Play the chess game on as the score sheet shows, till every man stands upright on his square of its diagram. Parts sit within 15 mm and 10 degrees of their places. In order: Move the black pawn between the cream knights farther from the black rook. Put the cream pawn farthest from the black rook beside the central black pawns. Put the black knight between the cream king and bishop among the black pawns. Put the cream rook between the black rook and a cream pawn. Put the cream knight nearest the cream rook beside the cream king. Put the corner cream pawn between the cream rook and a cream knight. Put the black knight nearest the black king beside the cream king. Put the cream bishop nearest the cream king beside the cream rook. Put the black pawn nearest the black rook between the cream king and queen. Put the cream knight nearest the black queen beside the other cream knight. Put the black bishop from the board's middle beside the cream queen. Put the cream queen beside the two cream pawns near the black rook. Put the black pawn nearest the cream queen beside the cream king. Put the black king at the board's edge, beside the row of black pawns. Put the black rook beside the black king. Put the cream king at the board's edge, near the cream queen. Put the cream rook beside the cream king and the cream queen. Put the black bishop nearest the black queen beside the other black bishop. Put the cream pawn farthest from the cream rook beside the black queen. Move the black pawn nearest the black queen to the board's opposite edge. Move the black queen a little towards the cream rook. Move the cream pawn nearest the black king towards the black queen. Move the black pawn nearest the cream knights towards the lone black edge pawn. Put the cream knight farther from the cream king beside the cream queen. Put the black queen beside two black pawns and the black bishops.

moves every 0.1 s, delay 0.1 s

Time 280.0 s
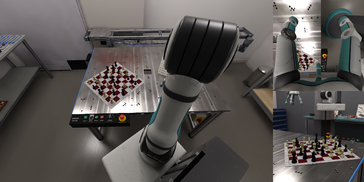C552 R567646377500600500419500441158t500410647i585472647m553573647r447573647l415472647e531531298

hold
R493501499t500504500i496501500m498497500r502497500l504501500
R483503497t500507500i493502500m496494500r504494500l507502500
R469506495t500510500i491503500m494492500r506492500l509503500
R457509494t500510500i490503500m494491500r506491500l510503500
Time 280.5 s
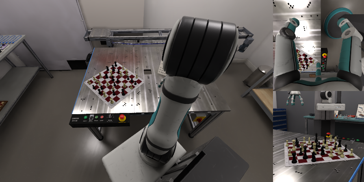C552 R559648376500600500419500441150t500417647i579474647m549567647r451567647l421474647e529531296

R450511493t500509500i490504500m494491500r506491500l510504500
R449511493t500506500i490504500m494491500r506491500l510504500
R450511493t500505500i490504500m493491500r507491500l510504500
R450511493t500505500i490503500m493491500r507491500l510503500
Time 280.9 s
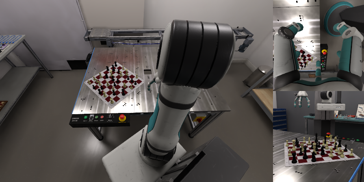C552 R537653373501600500419501441126t500427647i567479647m541556647r459556647l433479647e526530292

R450510493t500507500i489503500m493491500r507491500l511503500
R450510494t500508500i489503500m493491500r507491500l511503500
R449511493t500508500i489503500m493491500r507491500l511503500
R449511493t500508500i489504500m493491500r507491500l511504500
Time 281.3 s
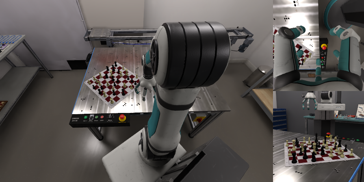C552 R515658370501600500419501441102t500435647i554482647m533546647r467546647l446482647e523530292

R450511494t500509500i489504500m493490500r507490500l511504500
R450511494t500509500i489504500m493490500r507490500l511504500
R450511494t500509500i489504500m493490500r507490500l511504500
R450511493t500509500i488504500m493490500r507490500l512504500
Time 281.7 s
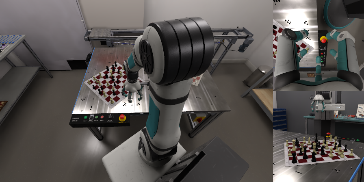C552 R493663367501600500419501441077t500446647i542487647m525535647r475535647l458487647e519531297

R450511494t500510500i488504500m493490500r507490500l512504500
R450511494t500511500i488504500m493490500r507490500l512504500
R450511494t500512499i489503499m496495499r504495499l511503499
R450511493t500512499i494502499m496495499r504495499l506502499
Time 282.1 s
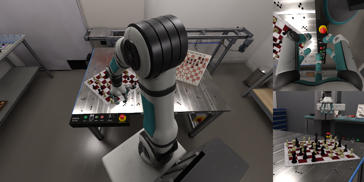C552 R470668364501600500419501441052t500459647i529491647m518524647r482524647l471491647e510534304

R450510494t500512500i495501500m497496500r503496500l505501500
R450510494t500511500m498497500r502497500
R450511494t500503499i493502498m496495498r504495498l507502498
R450511494t500513494i479507489m487482489r513482489l521507489
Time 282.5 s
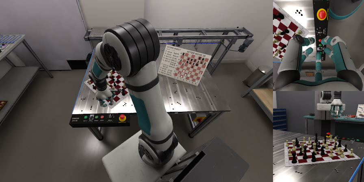C552 R448673361501600500419501441037t500471646i524492647m515521646r485521646l476492647e498538310

R450510494t500502500i501500500m500499500r500499500l499500500
R450510494t500504499i496501498m498497498r502497498l504501498
R457509494t500510496i490503494m494491494r506491494l510503494
R468507495t500499502i507498503m504506503r496506503l493498503
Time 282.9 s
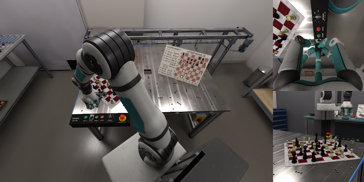C552 R427678358501600500419501441020t500478644i515495642m509513642r491513642l485495642e486545313

R482503497
R494500500
hold
hold
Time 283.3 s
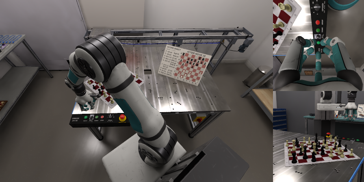C552 R422679358500600500419500441033t500475647i523493646m514520646r486520646l477493646e482547314

hold
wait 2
R503498499
hold
R502499500
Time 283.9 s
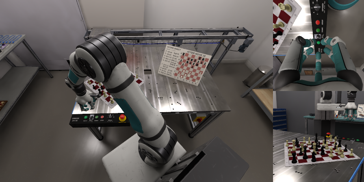C552 R422678358500600500419500441034t500475647i524492647m515520646r485520646l476492647e483547313

hold
hold
B501500500
B505498497
B513495493
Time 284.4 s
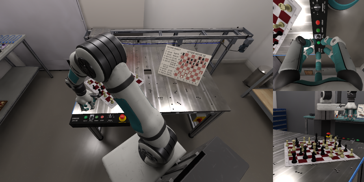C552 R422678358500600500419500441034t500475647i524492647m515520646r485520646l476492647e483547314

B522492490
B530488486
B536485482
B541483480
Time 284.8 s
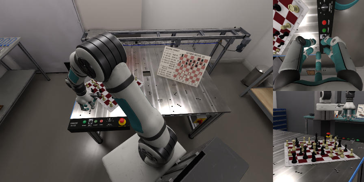C552 R422678358500600500419500441034t500475647i524492647m515520646r485520646l476492647e483547317

B546482478
B548481476
B548481476
B547481477
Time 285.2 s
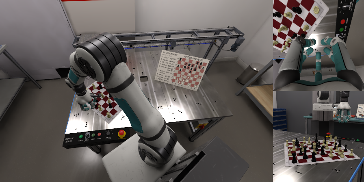C552 R422679358500600500419500441034t500475647i524492647m515520646r485520646l476492647e483547317

B545482478
B541484480
B536486482
B529489486
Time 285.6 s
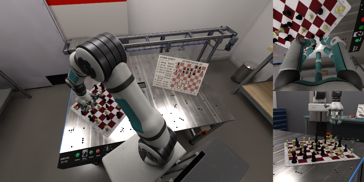C552 R422679357500600500419500441034t500475647i524492647m515520646r485520646l476492647e483547315

B521492490
B512496494
hold
hold
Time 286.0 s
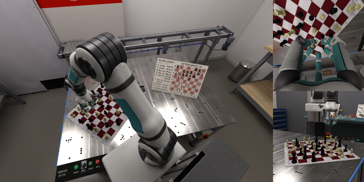C552 R422679357500600500419500441034t500475647i524492647m515520646r485520646l476492647e483546312

hold
hold
hold
hold
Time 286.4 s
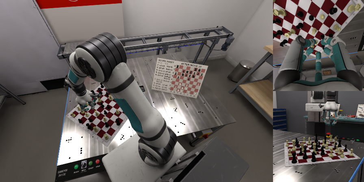C552 R422679358500600500419500441034t500475647i524492647m515520646r485520646l476492647e483547314

hold
R510498504
R520498510t500502500i498500500m499499500r501499500l502501500
R531502516500499501500t500505500i496501500m497496500r503496500l504501500
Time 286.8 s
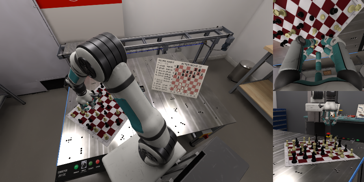C552 R425678359500600500419500441034t500475647i524492647m515520646r485520646l476492647e485546314

R536508518t500509496i489504495m493491495r507491495l511504495
R531521515t500502500i499501500m500499500r500499500l501500500
R522532510t500501500i499500500m500499500r500499500l501500500
R512532506t500509496i488504494m493490494r507490494l512504494
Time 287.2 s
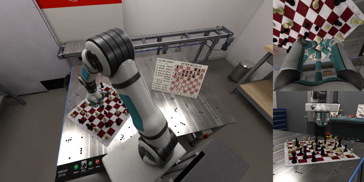C552 R437685366499600500420499441021t500481645i518494645m511515645r489515645l482494645e486548320

R506524502t500500501i501499501m501501501r499501501l499500501
R503512500t500498501m501502502r499502502
Ri507498504m504506504r496506504
hold
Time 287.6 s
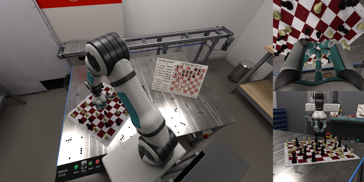C552 R440694367500600500420499441021t500481646i517494646m511515646r489515646l483495646e484551323

hold
R501512500
R501525500
R501529500
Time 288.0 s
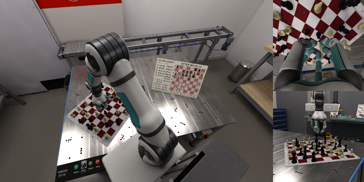C552 R439698367500600500420500441024t500480647i519494647m512516646r488516646l481494646e482554326

R502527500
R502526499
R502524499t500502500i498500500m499499500r501499500l501500500
R501517500t500505500i495501500m497496500r503496500l504501500
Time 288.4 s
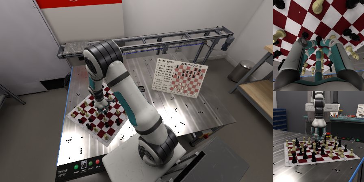C552 R440711367500600500420500441024t500480647i519494647m512516646r488516646l481494646e477561330

R501510500
R501504500t500505500i495502500m497496500r503496500l505501500
R501500500t500505500i495502500m497496500r503496500l505501500
Rt500505500i495502500m497496500r503496500l505502500
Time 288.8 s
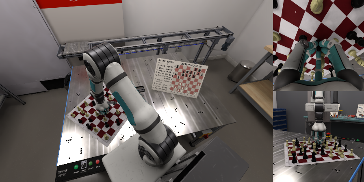C552 R440715367500600500420500441014t500485647i514495647m509512647r491512647l485495647e476563332

Rt500505500i494502500m497496500r503496500l505502500
R501498500t500500499i499500499m500499499r500499499l505502499
R502491500t500504498i495502497m497495497r503495497l504501497
R504483500t500508495i489504493m493491493r507491493l510503494
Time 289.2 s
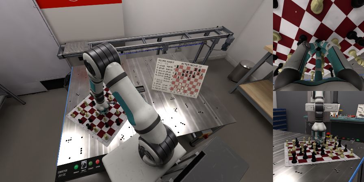C552 R440714367500600500420500441011t500487647i512496648m508511648r492511648l488496648e476562331

R511475501500502500500t500512493i484505489m490486490r510486490l514505490
R519474502500505500500i483505489m490486490l515505490
R524492504500506500500i484505490l514505491
R524513504500506500500
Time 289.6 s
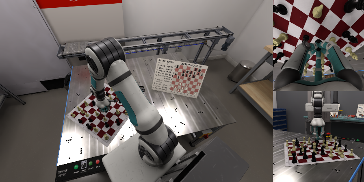C552 R445705368499600500417500444008t500489646i511497646m507510647r493510647l489496646e483556329

R516522503500504499500
R507519501500502500500
R503510499500501500500
R502502500
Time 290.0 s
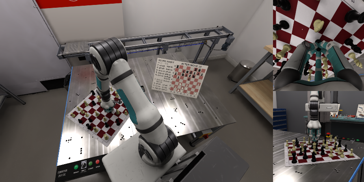C552 R451713369500600500414500449008t500489646i511497647m507510647r493510647l489496646e482560333

hold
hold
R501502499t500508496i488503493m492490493r508490493l511503494
R501505499t500503499i496501498m497497498r503497498l504501498
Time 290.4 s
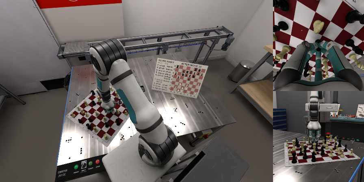C552 R451714369500600500414500449008t500489646i511497647m507510647r493510647l489496646e481561333

Rt500499500i501500500m500501500r500501500l499500500
R501500500
Rt500499499m500501499r499501499
Ri501500499m501501499l499500499
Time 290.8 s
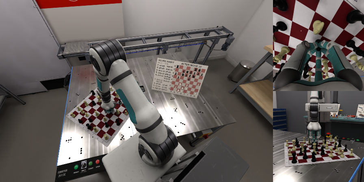C552 R451715369500600500414500449011t500487647i513496647m508511647r492511647l487496647e481561334

Rt500497500i503499500m502502500r498502500l497499500
Rt500493500i508497500m504505500r496505500l493498500
hold
Ri505498500l496499500
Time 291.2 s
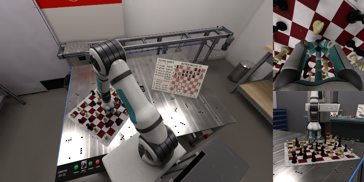C552 R451715369500600500414500449019t500483646i516495647m510514646r490514646l483495646e481561334

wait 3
Ri499500500
hold
hold
R502487501
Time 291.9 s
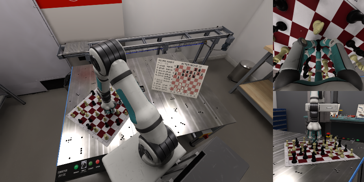C552 R451715369500600500414500449025t500480646i519494647m512517646r488517646l481494646e481561334

R505475504
R516469513
R527470524500501500500
R534479533500502500500
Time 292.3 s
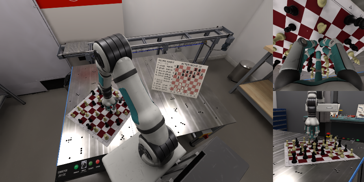C552 R457703375500600500414500450025t500480646i519494647m512517646r488517646l481494646e489554332

R538490536
R540496537500501500500
R541498538500502500500
R541500537
